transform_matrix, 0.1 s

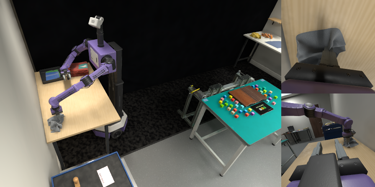R 430 -19 1011, 12 99 8, 99 -12 0, 44. L 643 281 821, 0 0 -100, -99 12 0, 3. Base. Camera 761 1651 2219, -47 -60 -65, -83 56 8
right matrix: -0.005 0.993 0.120 0.430 -0.084 -0.120 0.989 -0.019 0.996 -0.005 0.084 1.011; gripper: 0.044
left matrix: -0.118 -0.993 0.000 0.643 -0.993 0.118 -0.004 0.281 0.004 -0.001 -1.000 0.821; gripper: 0.003
base: 0.000 0.000 0.000

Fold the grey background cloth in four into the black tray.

left matrix: -0.118 -0.993 0.001 0.641 -0.993 0.118 -0.004 0.280 0.004 -0.001 -1.000 0.843; gripper: 0.005
